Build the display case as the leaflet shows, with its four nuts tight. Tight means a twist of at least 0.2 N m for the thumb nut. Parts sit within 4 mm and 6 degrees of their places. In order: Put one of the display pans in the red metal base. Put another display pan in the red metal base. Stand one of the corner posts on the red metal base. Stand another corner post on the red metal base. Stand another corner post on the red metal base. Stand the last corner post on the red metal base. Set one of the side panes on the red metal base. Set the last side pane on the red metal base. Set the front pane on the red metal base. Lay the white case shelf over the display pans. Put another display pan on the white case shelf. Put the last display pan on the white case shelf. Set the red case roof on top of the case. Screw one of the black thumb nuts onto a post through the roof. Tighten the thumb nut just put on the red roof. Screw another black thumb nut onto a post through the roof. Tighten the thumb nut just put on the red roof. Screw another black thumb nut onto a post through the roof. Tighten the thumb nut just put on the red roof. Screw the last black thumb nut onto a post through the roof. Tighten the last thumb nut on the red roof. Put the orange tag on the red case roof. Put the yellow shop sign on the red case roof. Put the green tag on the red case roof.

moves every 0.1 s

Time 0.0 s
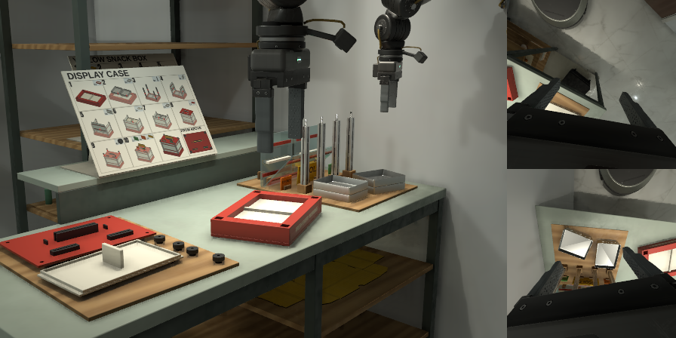C513 R592549658500600500461500408110e648450657 L509537456500600500461500408110e546446410

hold
R500498500 L500498500
R500492500e500492500 L500492500e500492500
R500484500e500484500 L500484500e500484500
R500476500e500477500 L500476500e501477500
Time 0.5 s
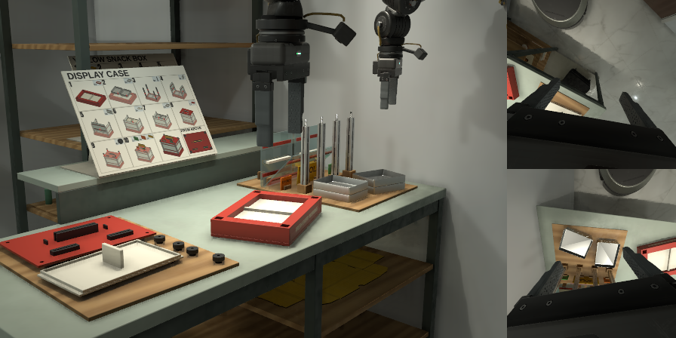C513 R592546658500600500461500408110e648447656 L509533456500600500461500408110e546443410

R501472500e502475499 L501472500e502475500
R501473500e501475499 L500473500e502475500
R500477500e500477500 L500477500e500477500
R500478500e499477500 L500478499e500477500
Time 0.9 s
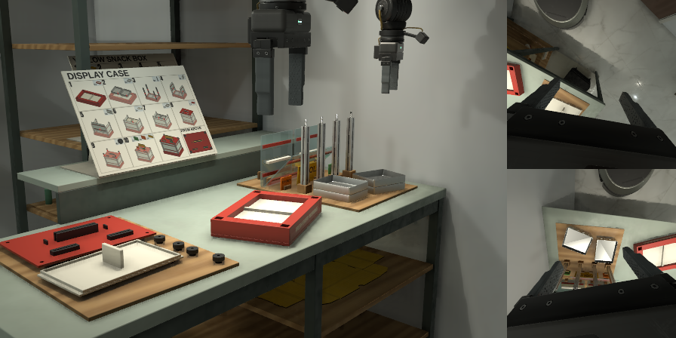C513 R592536658500600500461500408110e648437656 L509523456500600500461500408110e547433410

R499477500e500477500 L500477500e500477500
R500477500e500477500 L500477500e500477500
R500477500e500477500 L501478500e500478500
R501478500e500478500 L501479500e500478500
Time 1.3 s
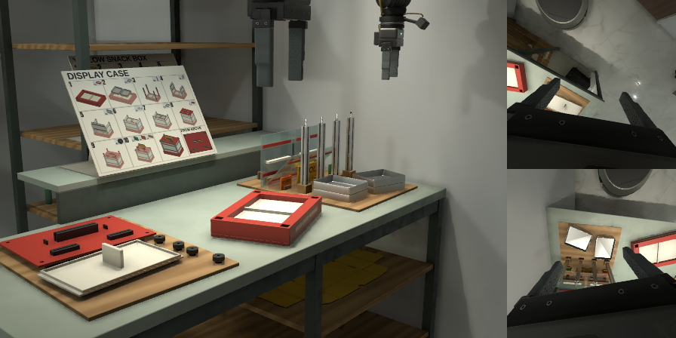C513 R592526658500600500461500408110e648428656 L509514456500600500461500408110e547424410

R500482500e499480501 L500482500e498480500
R500489500e498486502 L500488500e497485500
hold
hold
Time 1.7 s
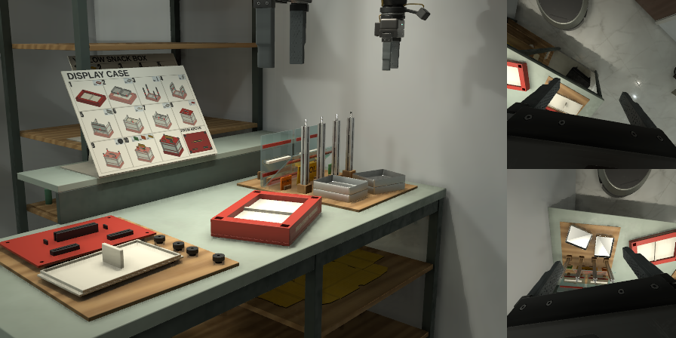C513 R592522658500600500461500408110e647422657 L509509456500600500461500408110e546418410

hold
hold
hold
B500500501
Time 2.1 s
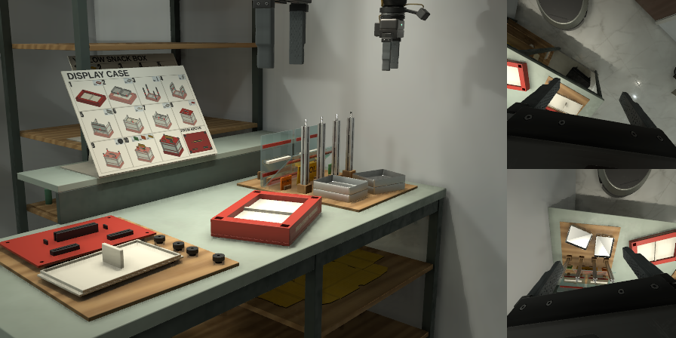C513 R592522658500600500461500408110e647422657 L509509456500600500461500408110e546419410

B502500507
B506500518
R498500499 L499500499 B511500532
B515501545
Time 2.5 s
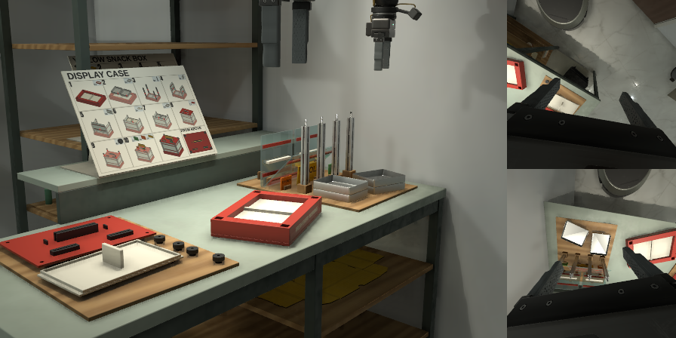C513 R583522656500600500466500406110e638422657 L510509450500600500466500406110e549418405

L497502497 B518501556
R497499498 B521501564
B523501569
B525502575
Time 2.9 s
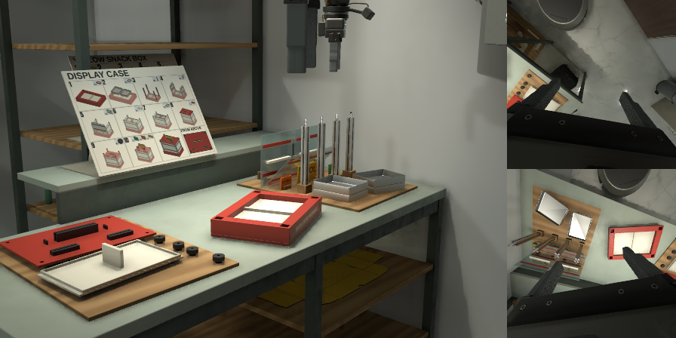C513 R547522643500600500484500401110e602422655 L515509427500600500484500401110e562419391

B525502575
B524502573
B523502571
B521501564
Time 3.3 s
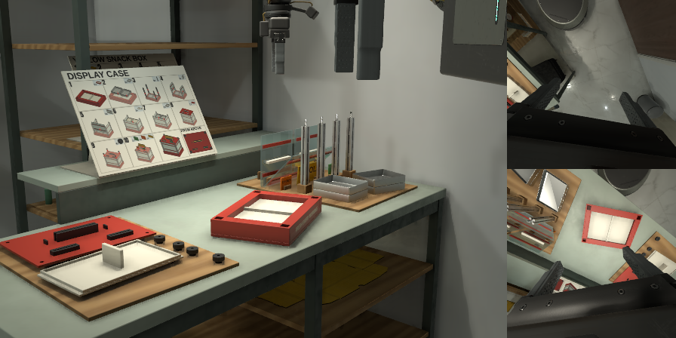C513 R510522620500600500506500400110e560422644 L527509402500600500506500400110e581419377

B519501555
B516501546
B511501534
R502500502 L501499502 B507500521
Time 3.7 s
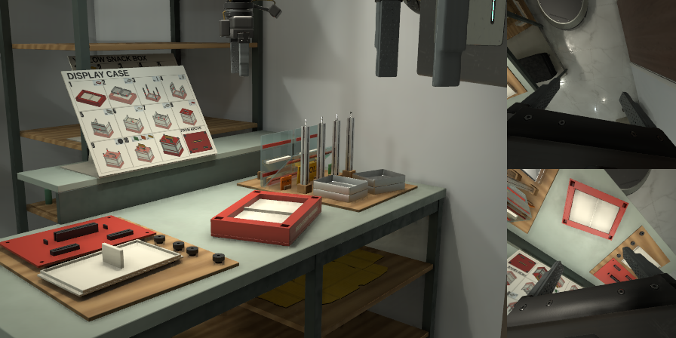C513 R489522601500600500520500402110e536422632 L536509388500600500520500402110e594419371

hold
R503500503 L500498503
hold
L500499501
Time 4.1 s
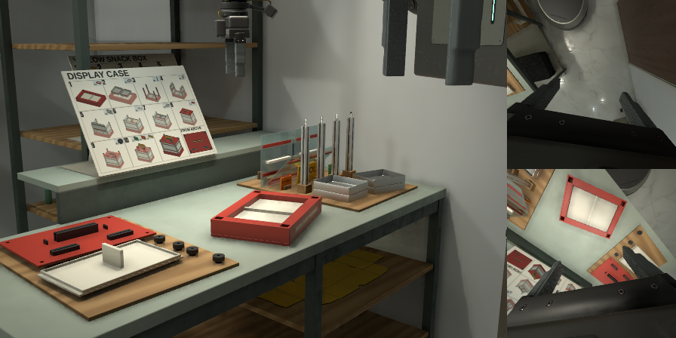C513 R488522600500600500522500402110e534422631 L538509387500600500522500402110e595418371

hold
hold
hold
hold
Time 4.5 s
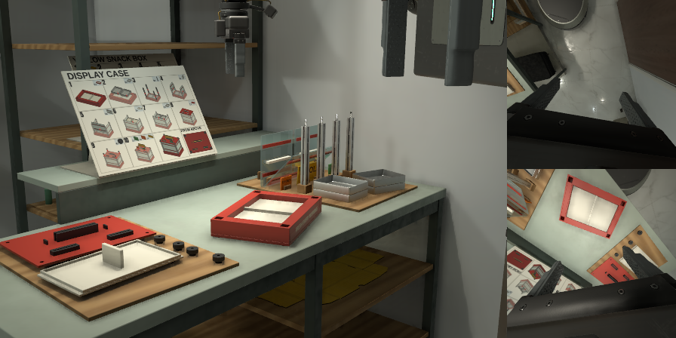C513 R488522600500600500522500402110e534422631 L537509387500600500522500402110e595419371

hold
hold
hold
hold
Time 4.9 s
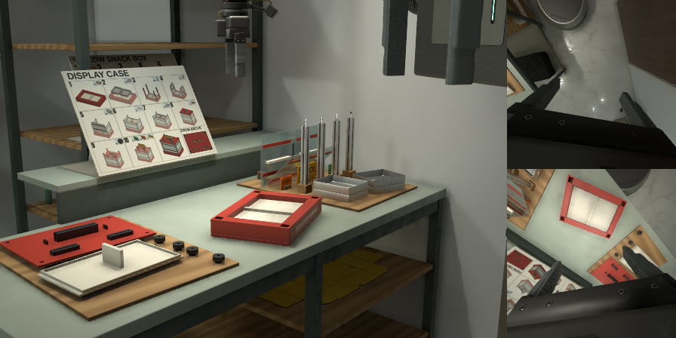C513 R488522600500600500522500402110e534422631 L538509387500600500522500402110e595419371

R500499501
R501499503500501500500
R502498508500502501500
R503498512500504501500
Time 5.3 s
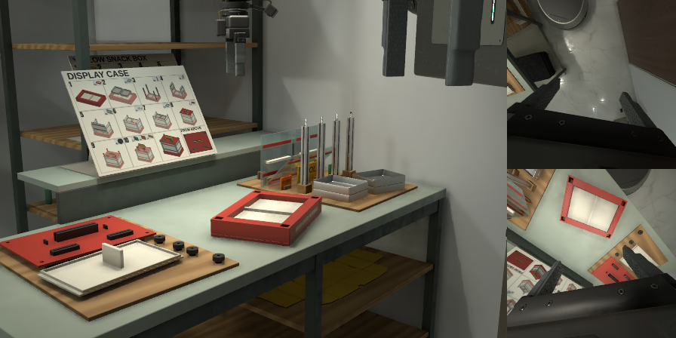C513 R488521601500600500520500402110e535422632 L538509387500600500522500402110e595419371

R504497516501505502500e511497507
R504496518501506502500e513496508
R506495521501507502500e516497511
R508496524500508502500e519500514
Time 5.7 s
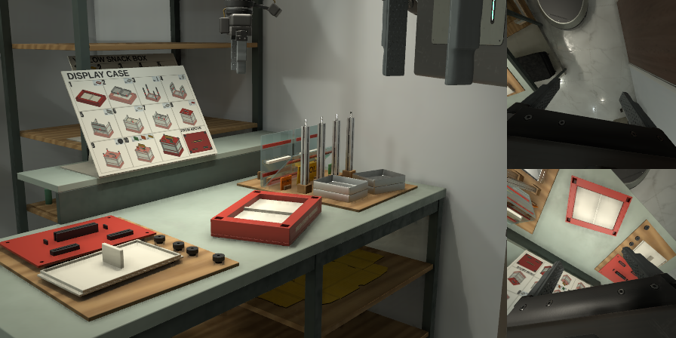C513 R490520608497600501513501401110e540422636 L537509387500600500522500402110e595418371

R510497527500508502500e521501515
R512498528500509502500e523502516
R514500529499510502500e524504518
R516502528499511502500e526506519
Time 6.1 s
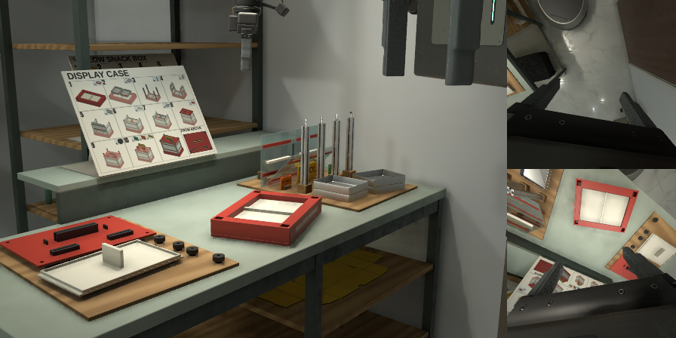C513 R495519619494600501500501400110e550423643 L538509387500600500522500402110e595419371

R518504527498511501500e526509520
R520507525498512501500e527512520
R521510523497512501500e527515520
R522514520496511500500e527519520
